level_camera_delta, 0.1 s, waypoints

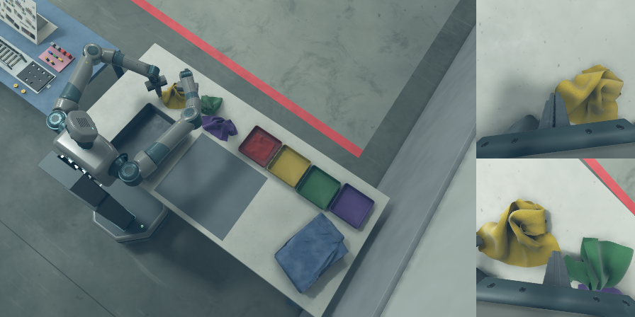R -214 2130 1185, 0 100 0, 100 0 -7, 0. L -410 2130 1207, 0 100 0, 90 0 44, 2. Base. Camera 2976, 5 94 34, 100 -5 0

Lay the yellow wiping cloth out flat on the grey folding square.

R497502499500500500524 L497498500500500500501 B500501500
